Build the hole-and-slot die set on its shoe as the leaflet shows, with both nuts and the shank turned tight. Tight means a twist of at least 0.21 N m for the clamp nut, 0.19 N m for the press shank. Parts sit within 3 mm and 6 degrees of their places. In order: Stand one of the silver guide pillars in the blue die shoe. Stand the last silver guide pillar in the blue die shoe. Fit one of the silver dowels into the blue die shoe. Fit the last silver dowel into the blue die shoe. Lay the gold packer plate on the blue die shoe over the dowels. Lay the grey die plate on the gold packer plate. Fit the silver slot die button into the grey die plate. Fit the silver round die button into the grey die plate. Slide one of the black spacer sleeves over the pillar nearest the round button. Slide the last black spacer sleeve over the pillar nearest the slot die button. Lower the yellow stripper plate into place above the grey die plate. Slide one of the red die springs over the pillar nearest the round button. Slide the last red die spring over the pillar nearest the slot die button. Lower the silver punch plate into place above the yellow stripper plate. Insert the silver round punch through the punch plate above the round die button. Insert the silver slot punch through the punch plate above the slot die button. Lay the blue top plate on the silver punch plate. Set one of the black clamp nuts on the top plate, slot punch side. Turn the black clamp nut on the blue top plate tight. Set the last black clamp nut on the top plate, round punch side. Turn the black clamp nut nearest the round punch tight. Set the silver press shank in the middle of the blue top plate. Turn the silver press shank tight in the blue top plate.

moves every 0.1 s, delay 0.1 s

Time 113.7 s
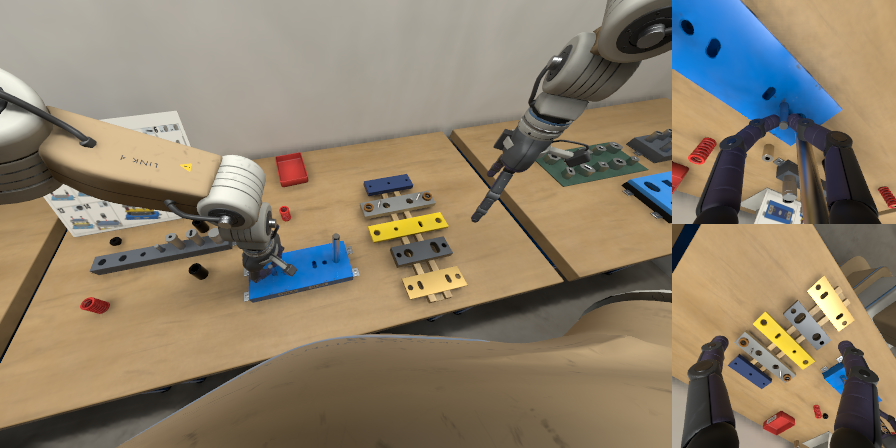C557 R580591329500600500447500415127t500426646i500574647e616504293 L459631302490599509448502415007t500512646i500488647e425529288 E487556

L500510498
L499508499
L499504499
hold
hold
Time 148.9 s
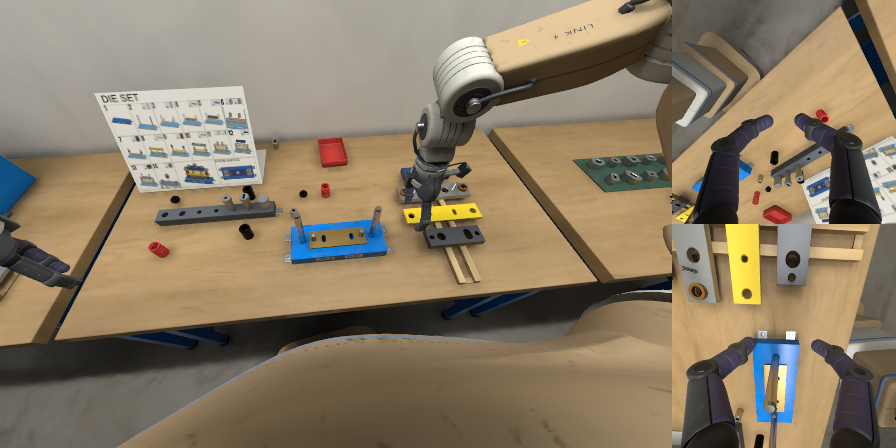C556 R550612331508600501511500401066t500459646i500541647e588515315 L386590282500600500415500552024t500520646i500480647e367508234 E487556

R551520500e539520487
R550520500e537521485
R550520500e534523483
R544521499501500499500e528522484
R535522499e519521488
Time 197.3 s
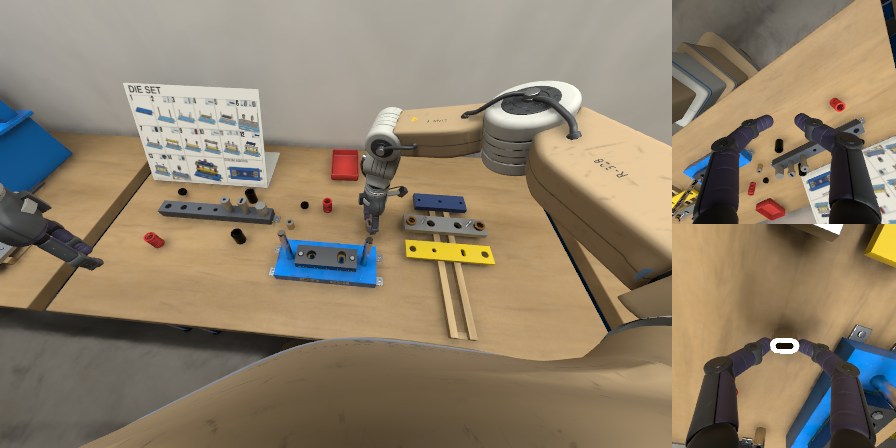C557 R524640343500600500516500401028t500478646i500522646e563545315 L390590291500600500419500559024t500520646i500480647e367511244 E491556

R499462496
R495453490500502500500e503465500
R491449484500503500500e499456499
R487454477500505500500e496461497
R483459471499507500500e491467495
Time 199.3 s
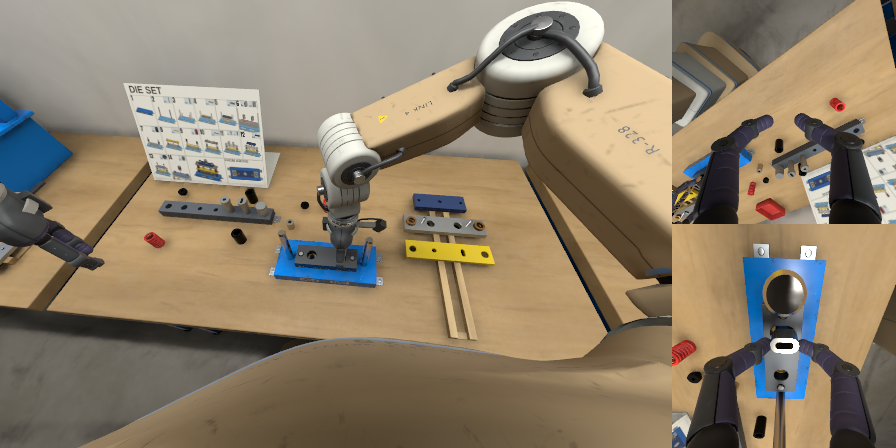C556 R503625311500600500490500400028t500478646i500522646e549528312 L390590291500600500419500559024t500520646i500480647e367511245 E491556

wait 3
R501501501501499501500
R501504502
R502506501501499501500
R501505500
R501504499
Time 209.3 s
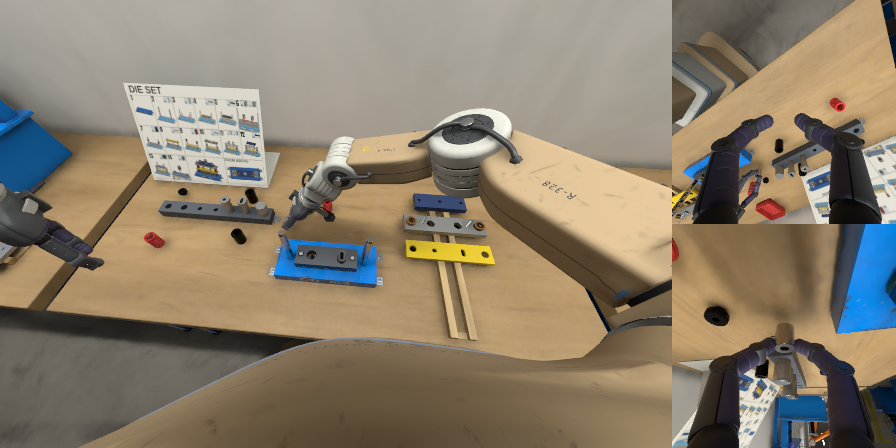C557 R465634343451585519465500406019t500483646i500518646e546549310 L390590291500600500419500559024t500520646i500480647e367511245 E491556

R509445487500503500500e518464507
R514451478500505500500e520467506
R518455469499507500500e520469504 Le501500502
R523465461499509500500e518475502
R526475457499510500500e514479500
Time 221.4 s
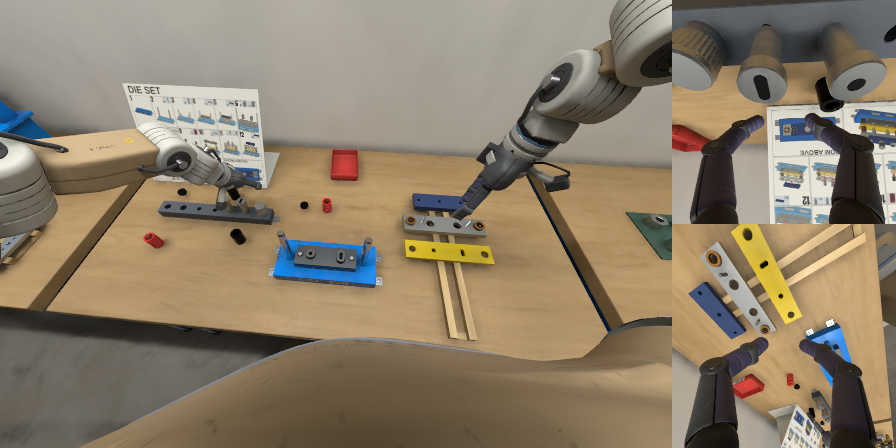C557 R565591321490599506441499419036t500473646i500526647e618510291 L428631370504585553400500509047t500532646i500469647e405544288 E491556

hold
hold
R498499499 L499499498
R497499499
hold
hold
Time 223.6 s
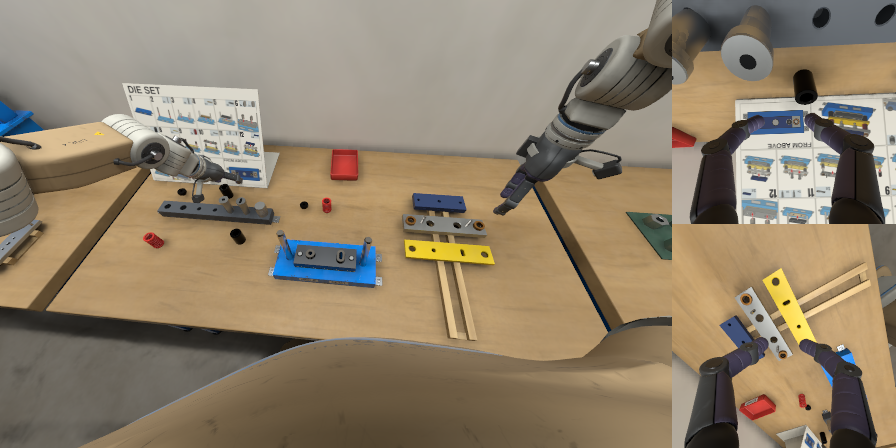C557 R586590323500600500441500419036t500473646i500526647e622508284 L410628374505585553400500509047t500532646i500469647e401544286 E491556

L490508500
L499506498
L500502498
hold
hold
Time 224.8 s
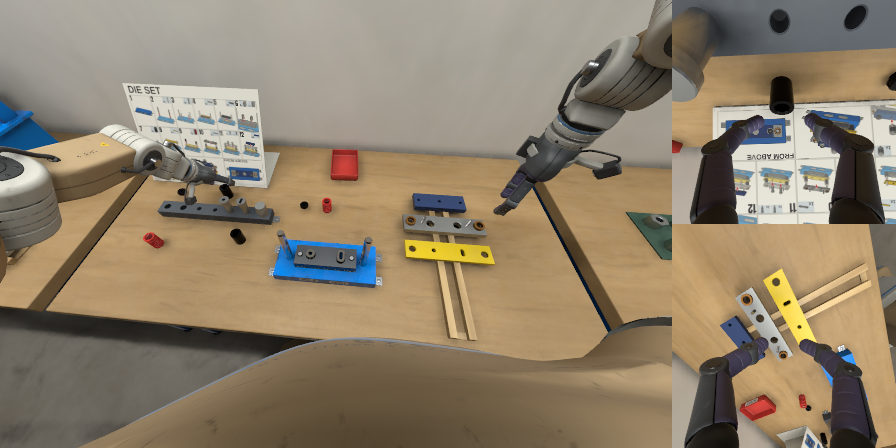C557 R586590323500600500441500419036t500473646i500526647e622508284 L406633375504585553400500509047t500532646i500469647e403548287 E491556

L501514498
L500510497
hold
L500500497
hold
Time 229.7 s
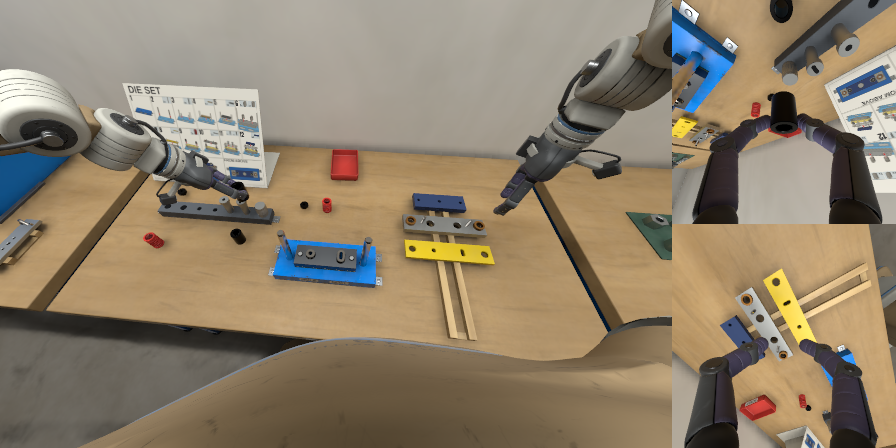C557 R586590323500600500441500419036t500473646i500526647e622508284 L440602340538585537432499573026t500522645i500479646e382521273 E491556

L539483460499525500500
L540483459499526500500
L538484460499525500500
L534489464499522499500e513490507
L530495469500519499500
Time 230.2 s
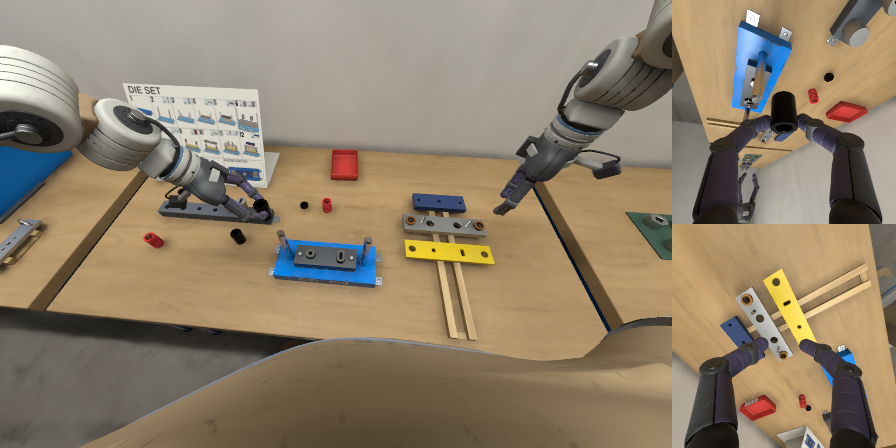C557 R586590323500600500441500419036t500473646i500526647e622508285 L461594320550585517469500595026t500521645i500479646e385515274 E491556

L518503481500512500500
L507508491
L501506497
L499502498500500499500
hold
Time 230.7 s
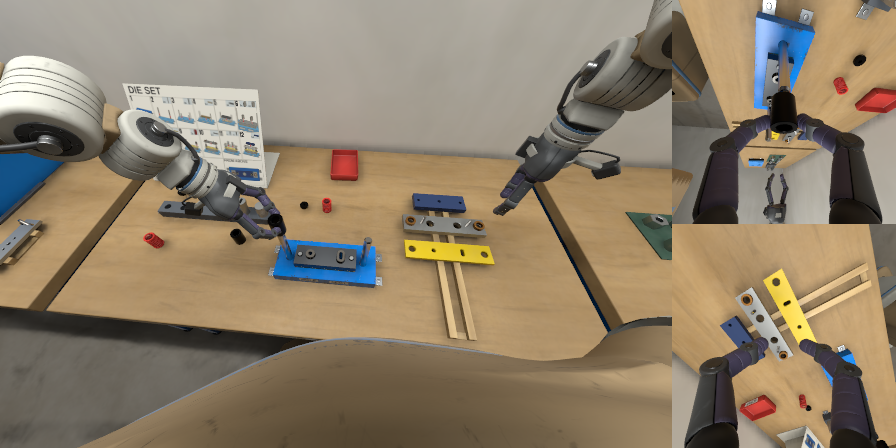C557 R586590323500600500441500419036t500473646i500526647e622508285 L468596314552585509482500598026t500522645i500479646e389515277 E491556

hold
hold
hold
L499499500
hold
L499499500
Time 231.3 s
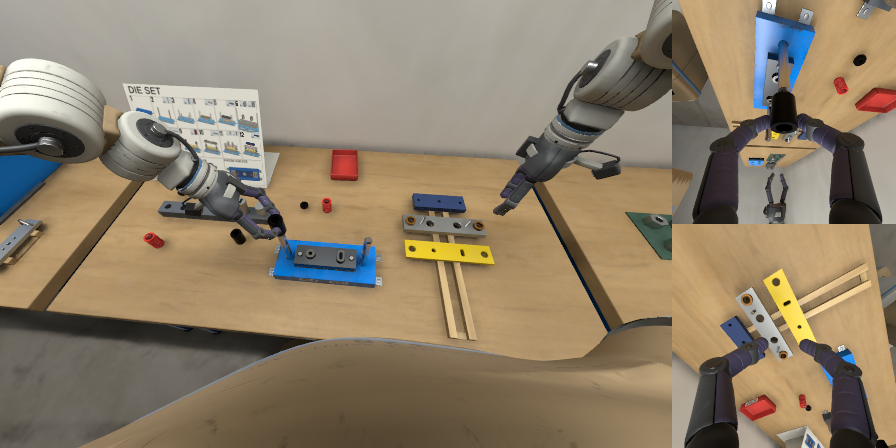C557 R586590323500600500441500419036t500473646i500526647e622508285 L467597314552585509482500598026t500522645i500479646e388515277 E491556

hold
L499498499
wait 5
L499502499
L500505499499501500500
L500506499
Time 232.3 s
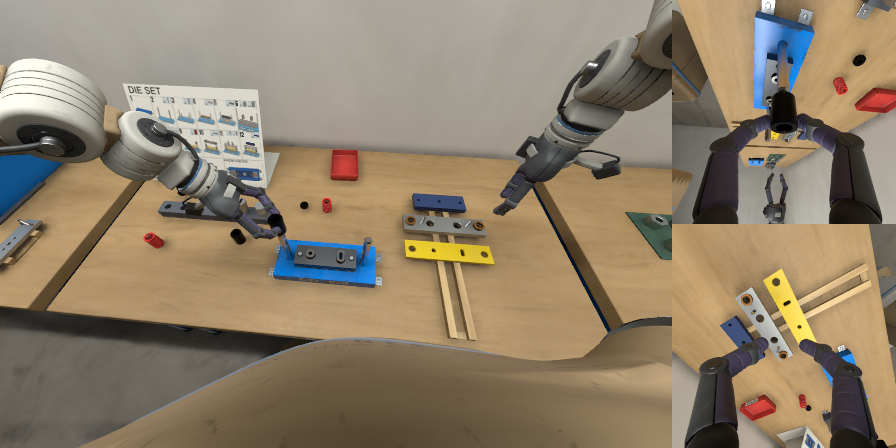C557 R586590323500600500441500419036t500473646i500526647e622508285 L467597314552585509482500598026t500522645i500479646e388516277 E491556

L499505499
L499504498
L499503498
hold
hold
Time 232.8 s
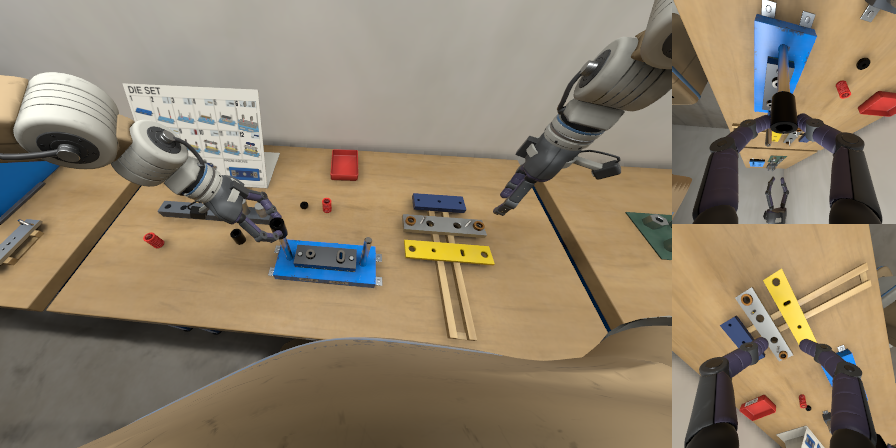C557 R586590323500600500441500419036t500473646i500526647e622508285 L467600314552585508483501599026t500522645i500479646e389518278 E491556

L500499499
hold
L499500499
L499506499
L499514499
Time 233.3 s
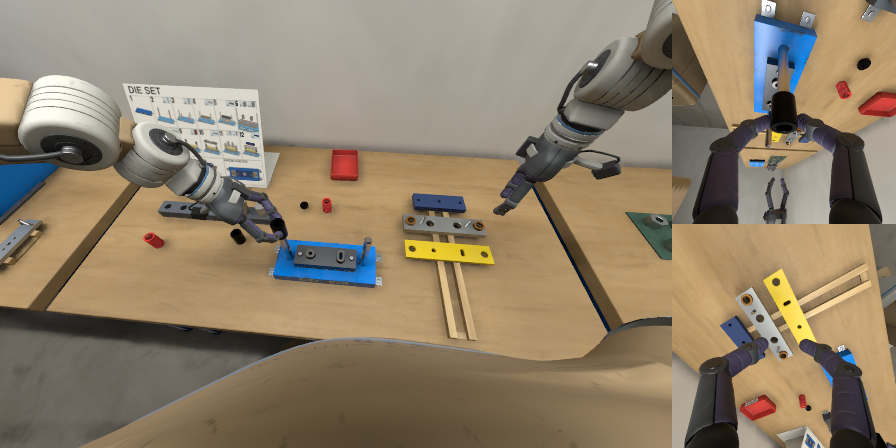C557 R586590323500600500441500419036t500473646i500526647e622508285 L467601314552585508483501599026t500522645i500479646e389519278 E491556

L499522498
L499527499
L499530498
L499529499e504517506
L499528498
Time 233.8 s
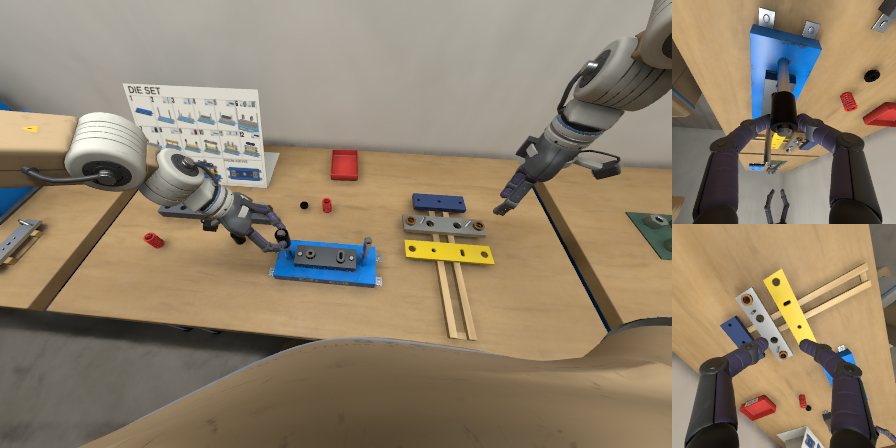C557 R586590323500600500441500419036t500473646i500526647e622508285 L467613314552585508483501599026t500522645i500479646e390526281 E491556

L499529499
L499528498
L499526499
L499519499
L499511499
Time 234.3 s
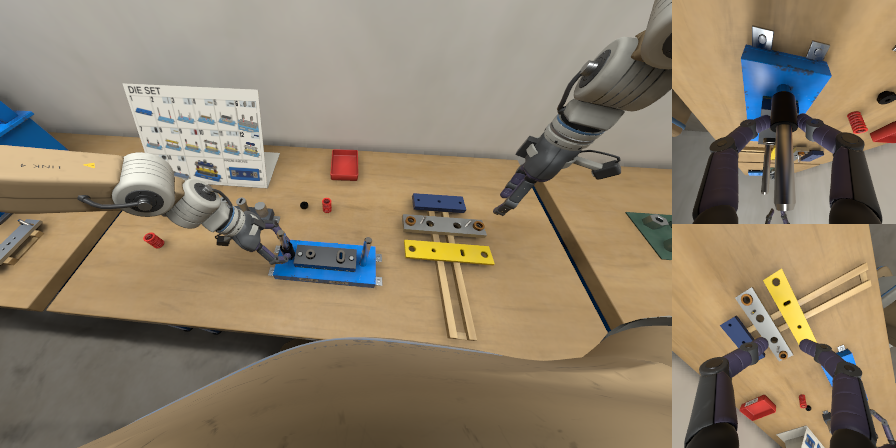C557 R586590323500600500441500419036t500473646i500526647e622508285 L467629314552585508483501599026t500521645i500479646e393536283 E491556

L499504498
hold
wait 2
L500500499t500492498i500512497
Lt500501500i500501500
Lt500502500i500498500
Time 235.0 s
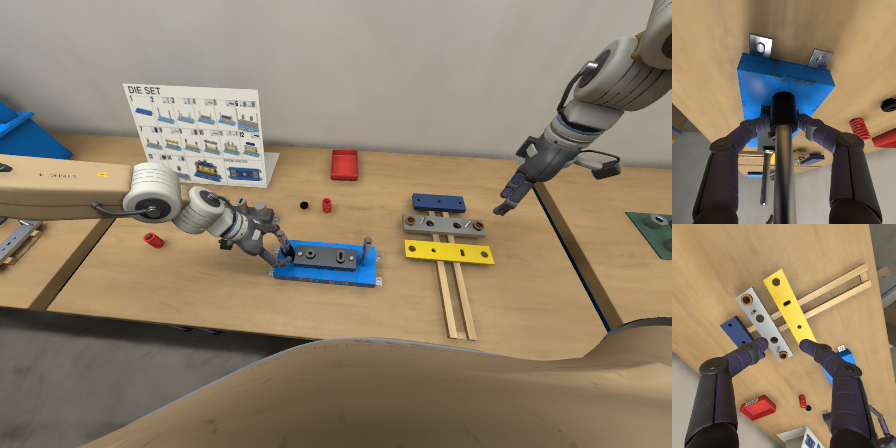C557 R586590323500600500441500419036t500473646i500526647e622508285 L467632314552585508483501599027t500522645i500478646e393538283 E491556

Lt500504500i500496500
Lt500507500i500493500
Li500493500
Li500496500
hold
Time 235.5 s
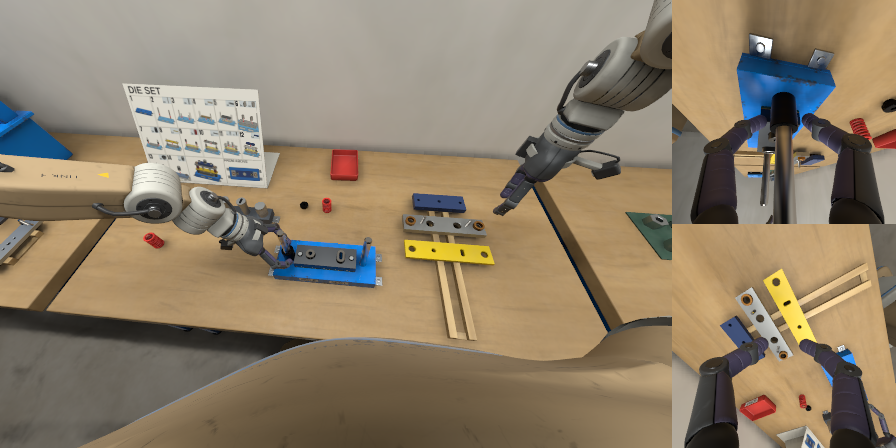C557 R586590323500600500441500419036t500473646i500526647e622508285 L468632314552585508483501599043t500530645i500470647e393539283 E491556

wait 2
L499490499t500502500i500498500
L499480499
L499471499
L499466499
L500463498e496475496
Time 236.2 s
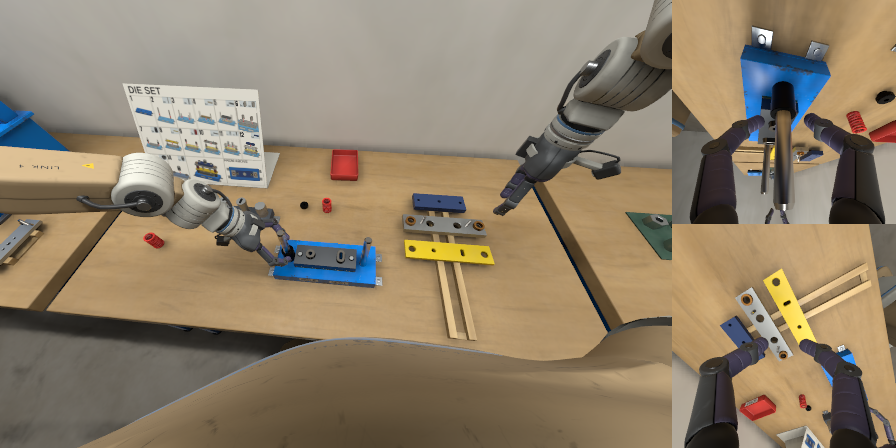C557 R586590323500600500441500419036t500473646i500526647e622508285 L467625314552585508483501599047t500532645i500469646e392534282 E491556

L500463498e499474496
L500463499e498475495
L497464500e498478494
L488473504
L477482508
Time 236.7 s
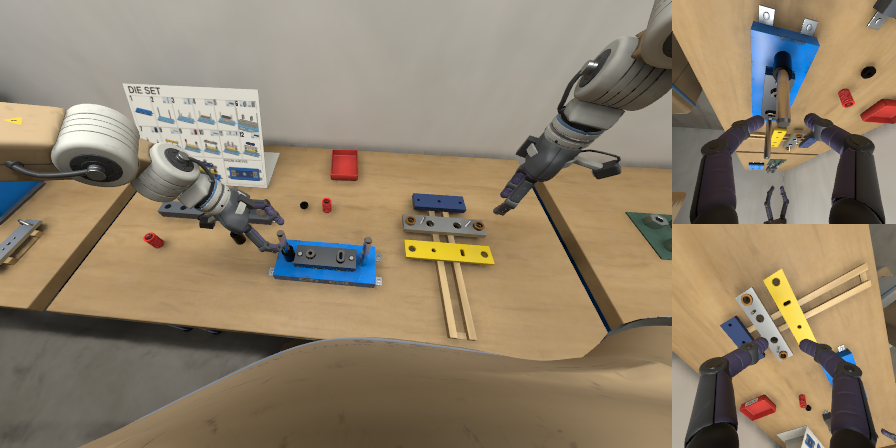C557 R586590323500600500441500419036t500473646i500526647e622508285 L467607314552585508483501599047t500532645i500469646e389522279 E491556

L466502513
L457519517
L453530518500500500500
L454530519
L454530519
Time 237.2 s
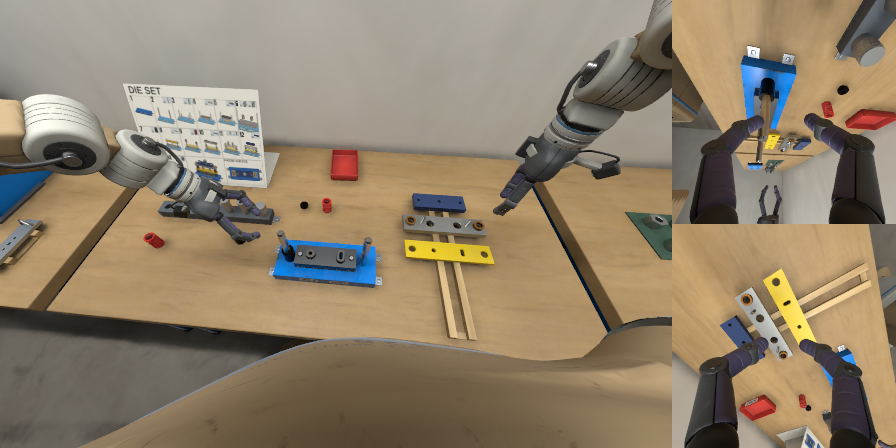C557 R586590323500600500441500419036t500473646i500526647e622508285 L450610322553585508483501599047t500532645i500469646e383524275 E491556

L454530518
L460529515e501526504
L468528512e504528503
L481524507501499500500
L493516502
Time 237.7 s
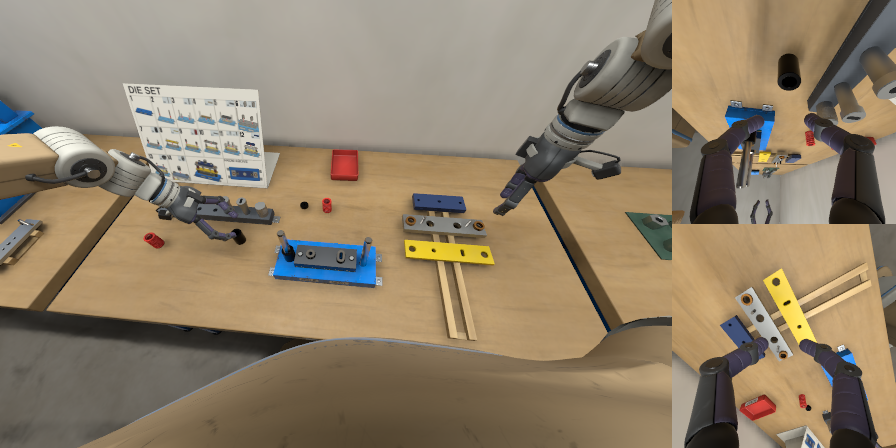C557 R586590323500600500441500419036t500473646i500526647e622508284 L428626330553585508483502599047t500532645i500469646e383536275 E491556

L499507499
hold
hold
hold
hold
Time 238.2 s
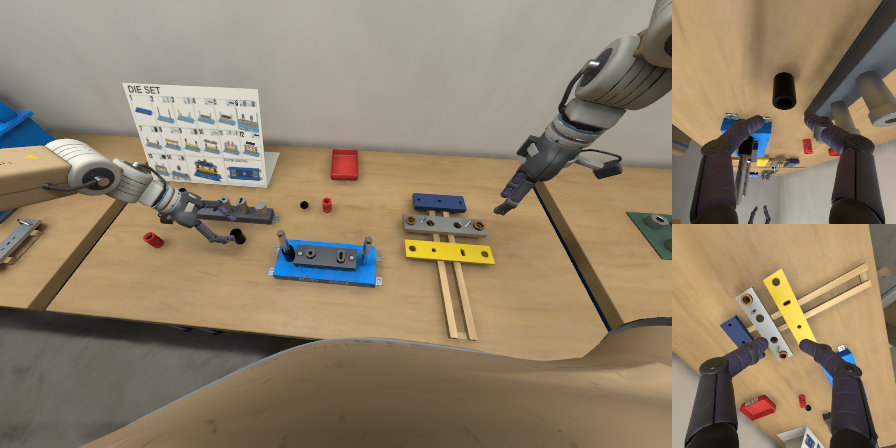C557 R586590323500600500441500419036t500473646i500526647e622508284 L427630331553585509483501598047t500532645i500469646e383539276 E491556

L500499499
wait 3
L500504499
L499510499501500501500
L499514499
L499516499
L500514499
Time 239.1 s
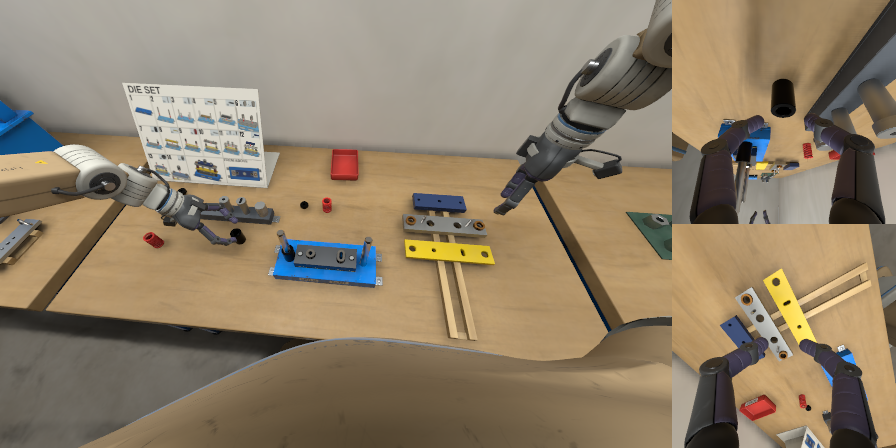C557 R586590323500600500441500419036t500473646i500526647e622508284 L426634331552585509483500599047t500532645i500469646e384541276 E491556

L500510499
L500504499
hold
hold
Lt500496500i500505500
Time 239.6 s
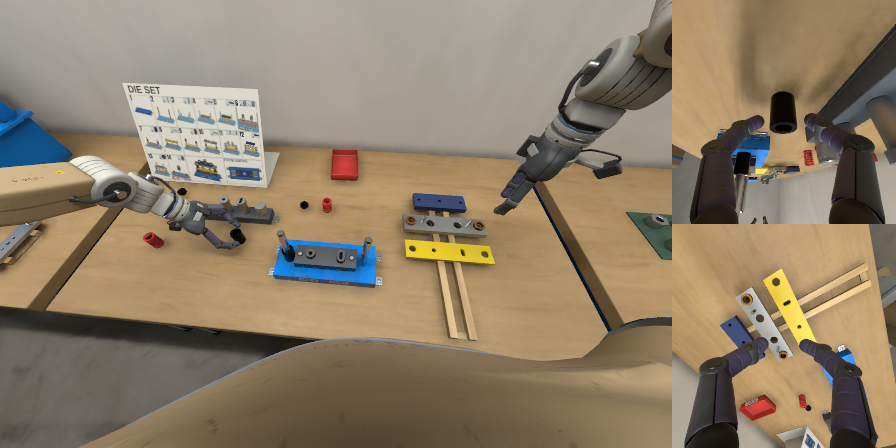C557 R586590323500600500441500419036t500473646i500526647e622508284 L426639331552585509483500599047t500532645i500469646e385545277 E491556

hold
Lt500496500i500505500
Lt500496500i500505500
Lt500496500i500505500
Lt500496500i500505500
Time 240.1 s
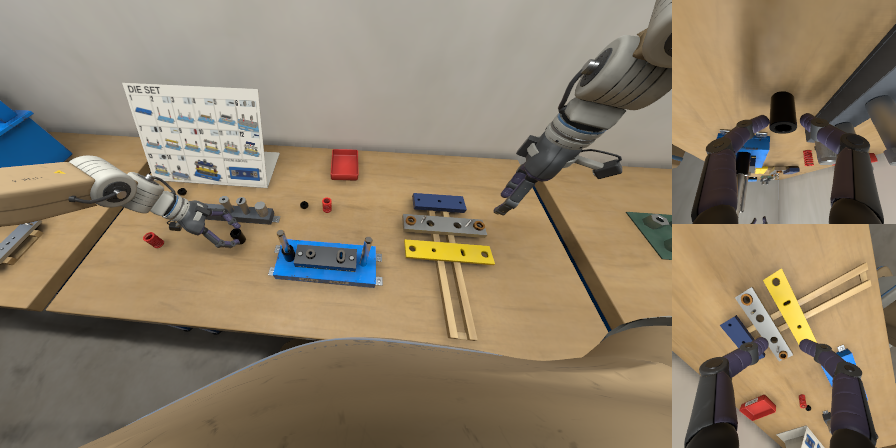C557 R586590323500600500441500419036t500473646i500526647e622508284 L426639332552585509483500598035t500526645i500475646e385545277 E491556

Lt500496501i500501500
Lt500496501i500499500
Lt500501500i500501500
Lt500495498i500511497
Lt500489495i500520493
Lt500484494i500525490
Li500523491
Li500523491
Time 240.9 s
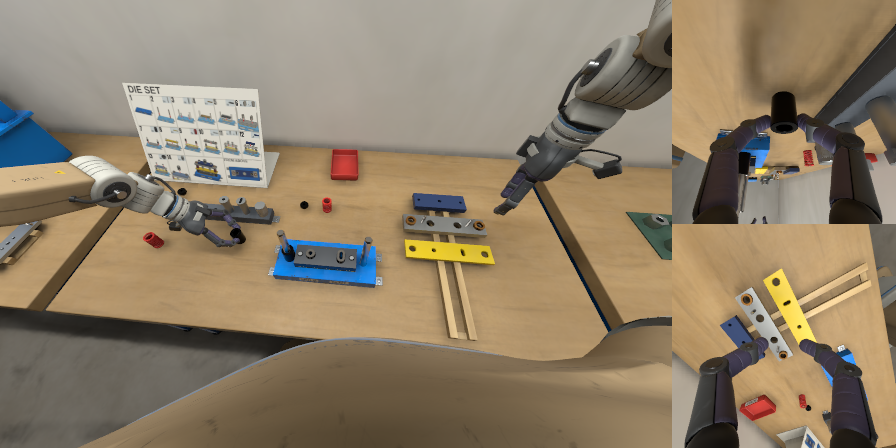C557 R586590323500600500441500419036t500473646i500526647e622508284 L426639331552585509483500598026t500522645i500479646e385545277 E491556

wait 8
L500497499
L500490499
L500480498
L500464498
L500451499
L500444499
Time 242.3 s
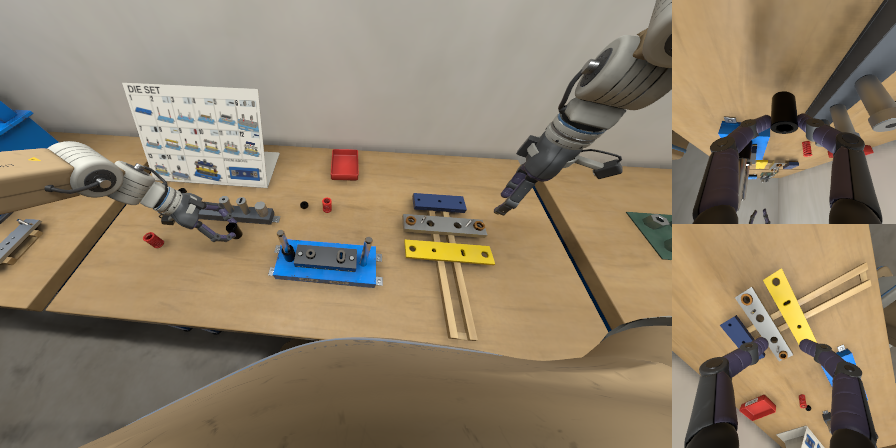C557 R586590323500600500441500419036t500473646i500526647e622508284 L426629331552585510482499598026t500522645i500479646e383540276 E491556

L501442498
L507441497
L515445495499502500500
L528452493499503500500e507473501
L540463489499504500500e511478505
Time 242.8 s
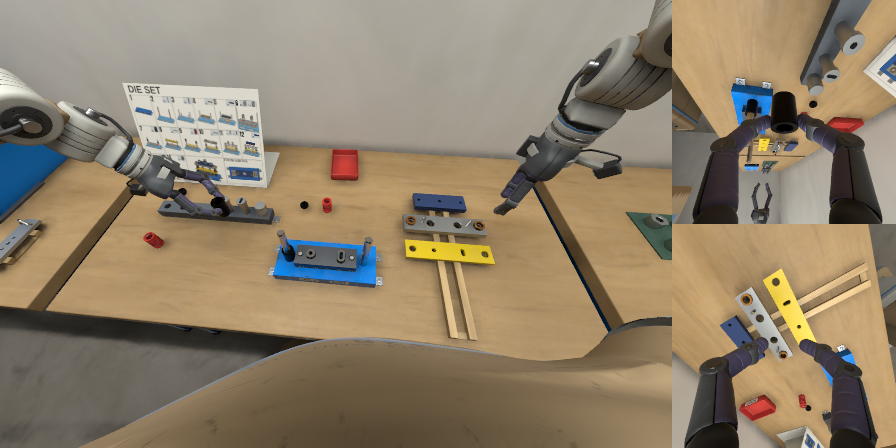C557 R586590323500600500441500419036t500473646i500526647e622508285 L430601331551585509483499599026t500522645i500480646e379523271 E491556

L550475487500505499500e514486509
L553487486500505499500
L555493485500505499500
L554496485500504500500
L556497485500505500500
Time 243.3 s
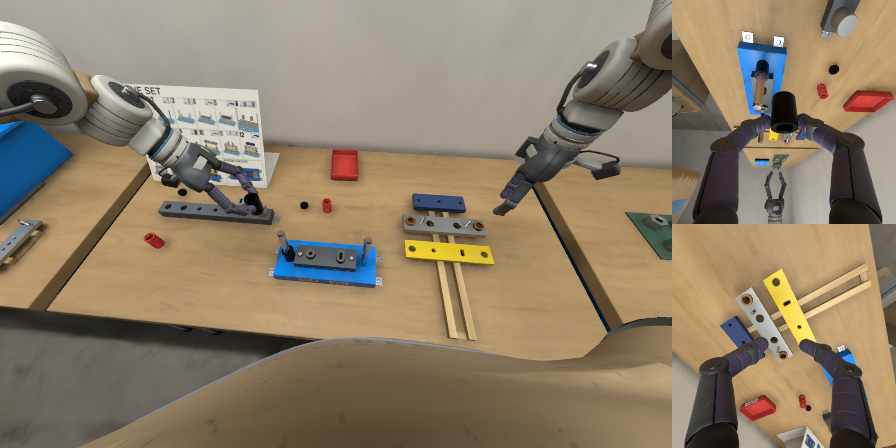C557 R586590323500600500441500419036t500473646i500526647e622508285 L457593324552585505491500600026t500522645i500480646e386517275 E491556

L555497486500505499500
L554497486500505499500
L554498485500504499500e537498517
L554497485500504500500e540498516
L554497485500505500500e542499514
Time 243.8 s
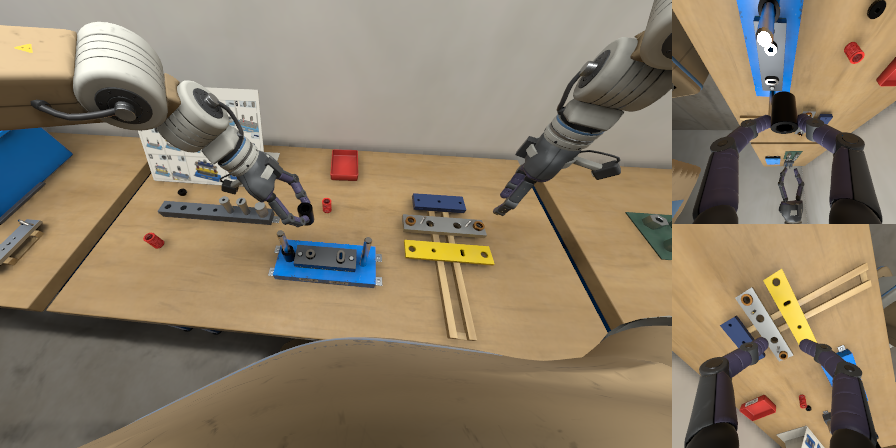C557 R586590323500600500441500419036t500473646i500526647e622508285 L486593317552585500500500600026t500522645i500480646e402517285 E491556

L555497485501505499500
L554498486501504499500
L548501487500504499500
R499498498 L539505489500503500500
L523509492
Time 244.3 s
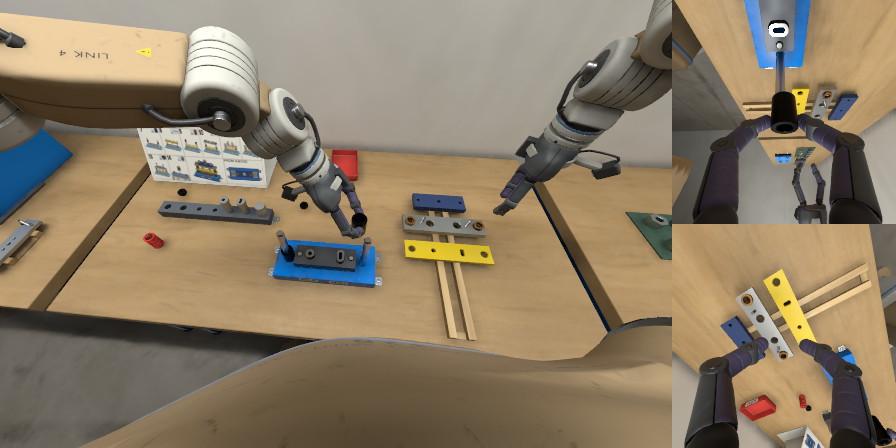C557 R586590323500600500441500419036t500473646i500526647e621508285 L513593311552585496508500600026t500522645i500480646e424518291 E491556

L508510496
L500507498
hold
hold
L499498499
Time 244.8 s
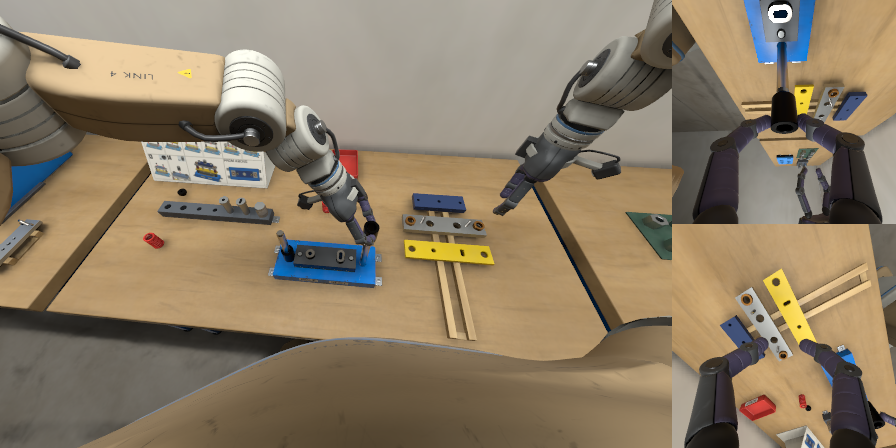C557 R586590323500600500442500419036t500473646i500526647e621508285 L517597310552585496508500600026t500522645i500480646e430521292 E491556

hold
hold
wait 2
L498501498500501500500
L497504498
L498505498
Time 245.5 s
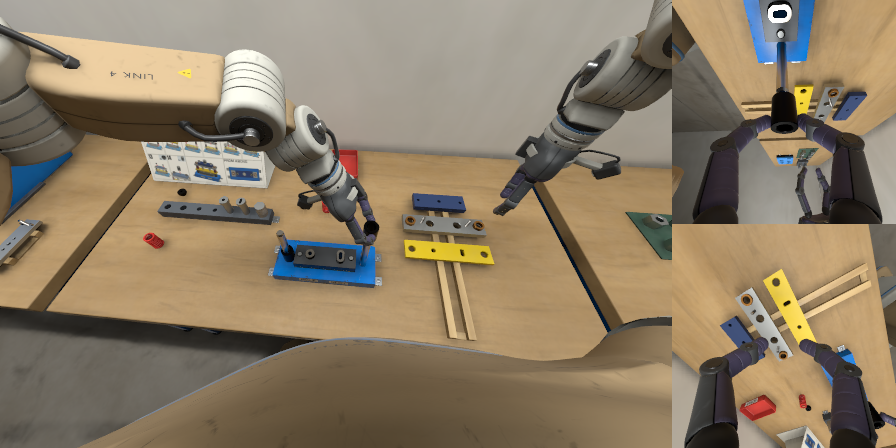C557 R586590323500600500441500419036t500473646i500526647e621508285 L517597310552585496509500600026t500522645i500480646e430521292 E491556

L498505499
L499504499
L499503498
L499501498
hold
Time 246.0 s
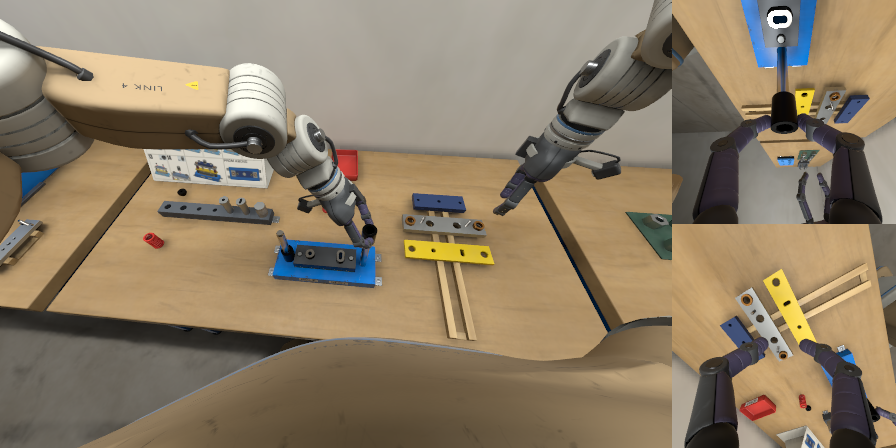C557 R586590323500600500441500419036t500473646i500526647e621508285 L516600310552585495509500600026t500522645i500480646e430523292 E491556

hold
L499506499
L499515499
L499523498
L499526499
